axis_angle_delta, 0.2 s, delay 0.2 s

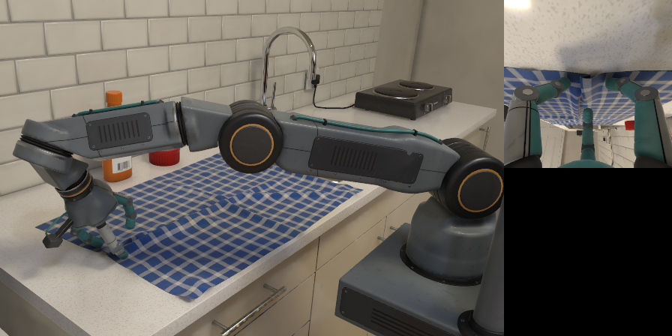R 561 375 934, 4 -49 -87, 91 -35 24, 61, tips 0 -38 146, 32 20 146, -34 19 146. Camera -139 882 1412, 56 -74 -36, -78 -62 5

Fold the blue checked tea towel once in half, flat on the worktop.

position: 0.2 0.2 -0.7; rotation: -0.76 -0.63 -0.11 0.5; gripper: 1.8; thumb: 0.0 1.8 -0.4; index: -2.0 -1.3 -0.6; middle: 2.2 -1.2 -0.6
